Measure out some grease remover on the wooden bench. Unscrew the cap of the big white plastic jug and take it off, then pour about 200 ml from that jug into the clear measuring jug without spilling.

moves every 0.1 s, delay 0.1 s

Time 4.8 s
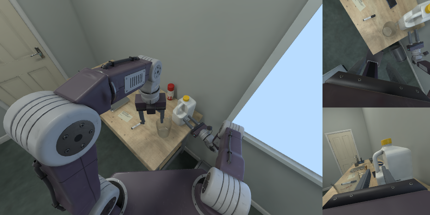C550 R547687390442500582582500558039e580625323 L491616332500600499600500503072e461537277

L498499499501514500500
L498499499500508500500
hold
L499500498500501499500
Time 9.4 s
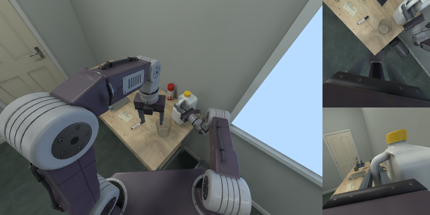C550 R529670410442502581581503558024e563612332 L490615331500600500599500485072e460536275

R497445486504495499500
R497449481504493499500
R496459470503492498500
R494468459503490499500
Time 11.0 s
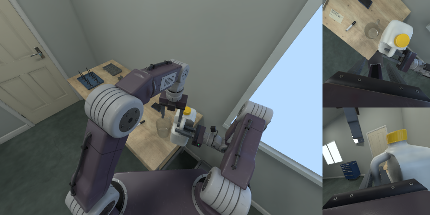C550 R522654346408500540540502592024e585589320 L515626344499600499596501472072e476547292

R497544487 L540521521501506499500
R498539490502498498500 L536523520501506498500
R499526493502499497500 L525524514501504498500
R499513495 L513522507501503499500
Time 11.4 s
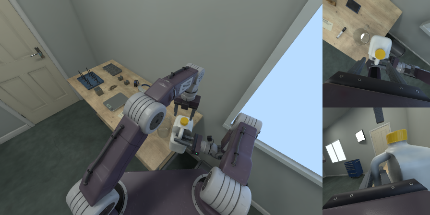C550 R521672341407499536536502593024e587608320 L531635353499600499593501464072e489563303

L504515501
R498498498 L500508498
hold
hold
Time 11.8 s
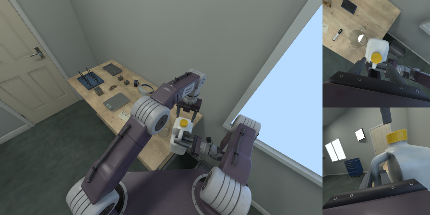C550 R521675341407501536536502593024e588611320 L534641354499600500593501463072e492569306

hold
hold
hold
hold
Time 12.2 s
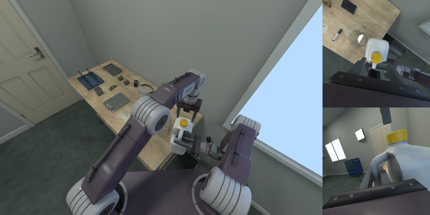C550 R521675341407501536536502593024e588611320 L534642354500600500593500463072e492569306

hold
hold
L498499498
L497499498
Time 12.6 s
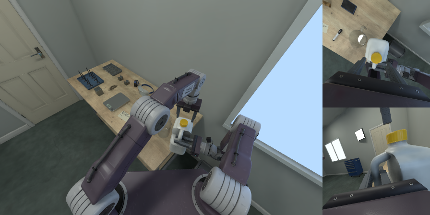C550 R521675341407501536536502593024e588611320 L534641354500600500593500463072e492569306

hold
hold
hold
L499503498
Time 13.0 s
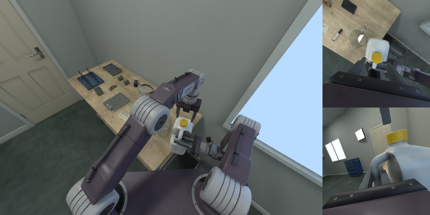C550 R521675341407500536536502593024e588611320 L534641354500600500593500463072e492568305

L499509499499500500500
L499517501
R499498498503500499500 L499522502498500500500
L498524500
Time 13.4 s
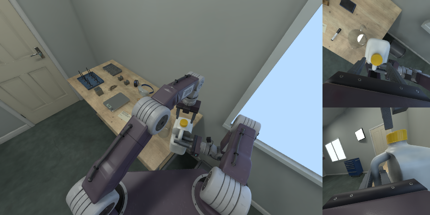C550 R521675341407501536536502593024e588611320 L534647355499600499593500463072e492571307

R499497499503500499500 L498521499
L498514498
R498497498 L498507498
R498498498503500499500 L498502498
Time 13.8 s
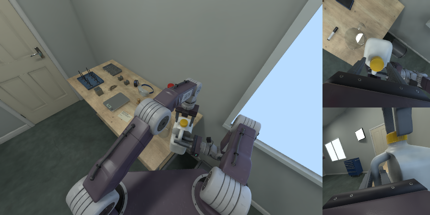C550 R521675340407500536536501593024e588611320 L534655355499600497593500463072e493574308

R499498498 L499500498
hold
hold
hold
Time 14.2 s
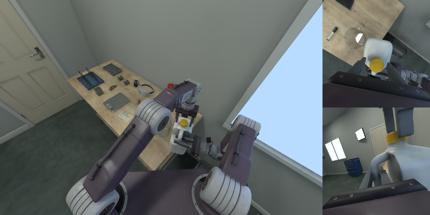C550 R521675340407500536536501593024e588611320 L534655355499600498593500463072e493575309

L498499498500500500460
L498499498500500500460
L498499498500500500460
L498499498500500500460
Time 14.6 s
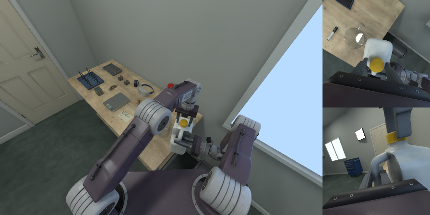C550 R521675340407501536536501593024e588611320 L534655355499600497593500463047e493575309

L498499498500500500490
L498499498500500500490
L498499498500500500490
hold
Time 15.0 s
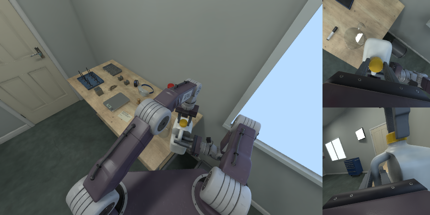C550 R521675340407501536536501593024e588611320 L534655355499600497593500463046e493575309

hold
hold
hold
L498499497501492500500
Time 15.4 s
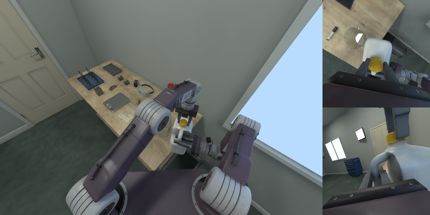C550 R521675340407501536536501593024e588611320 L534655355499600497593499463046e493575309

L498499497501483501500
L499499497500472500500
L501499497500464499500
L501499498500454499500
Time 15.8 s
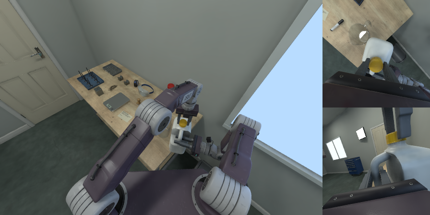C550 R521675340406502535535501594024e588610320 L533655355497600498599502488046e494575308

L501499498500447499500
L500499498500444499500
L500499497501444499500
L500498497501445500500
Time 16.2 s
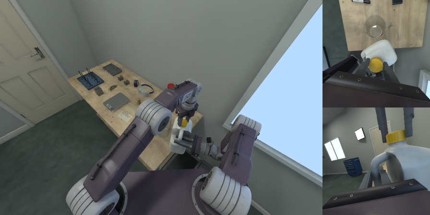C550 R522675341407501537537501593024e588611320 L533655355498600497581503558046e494575309

L500498498501445500500
L501498498501445500500
L501498499501444500500
L501498499501444500500
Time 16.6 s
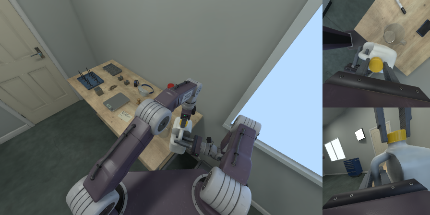C550 R522675341407500537537501593024e588611320 L533655355498600497516503599046e493575309

L501498499502445500500
L500498499502445500500
L500497499502445500500
L500497499501444500500
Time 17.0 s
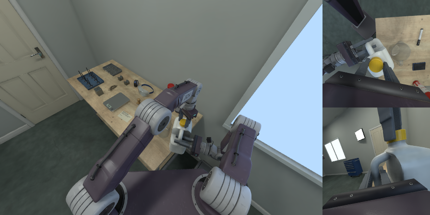C550 R522675341407500537537502593024e588611320 L533655355498600497441501581046e493575309

L500497500501444500500
L500497500501445500500
L500497500502445501500
L499497500501444501500
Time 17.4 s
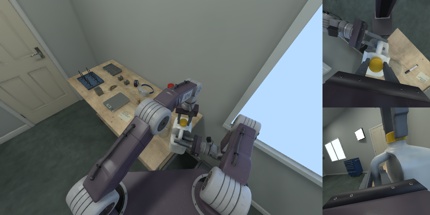C550 R521675341407501536536502593024e588611320 L534655355499600497401499515046e493575309

L499497500501444501500
L499497500501445501500
L499497500501445501500
L498497500501445501500
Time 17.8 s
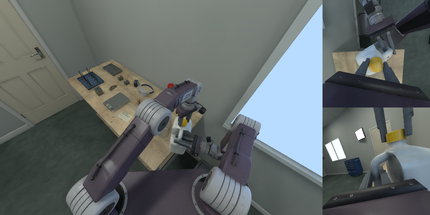C550 R521675341407501536536502593024e588610320 L534655355499600497420497440046e493575309

L498497499501444501500
L498496499501444501500
L498496499501446501500
L498497498501454501500
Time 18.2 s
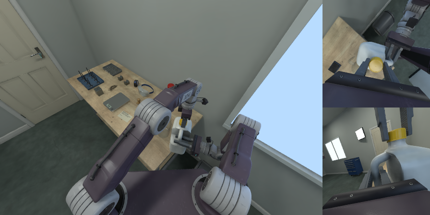C550 R521675341407501536536501593024e588610320 L534654355499600497487497401046e493574308

L498498498501464501500
L498498498500479500500
hold
L498499498
